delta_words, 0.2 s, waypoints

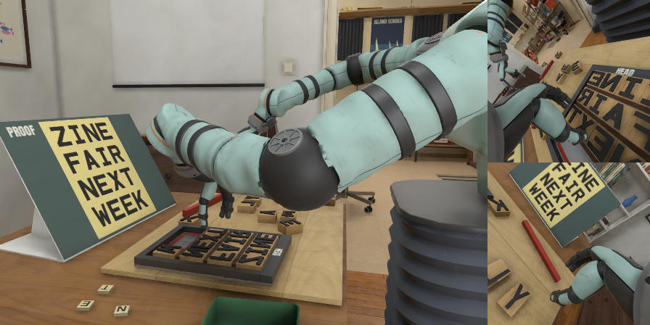R -13 191 1058, 1 100 0, -99 1 14, 50, tips 13 8 104, 17 71 105, 3 71 105. L -55 231 699, -1 100 0, -54 0 -84, 55, tips 12 -6 104, 18 -74 105, 3 -73 105. Base. Camera 313, 0 17 99, 100 0 0

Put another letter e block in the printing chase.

R right 0 open 1t500500500i500500500m500500500 L right 39 down 1 away 27 cw 8 tipright 1 open 1t500500500i500500500m500500500 B500500500
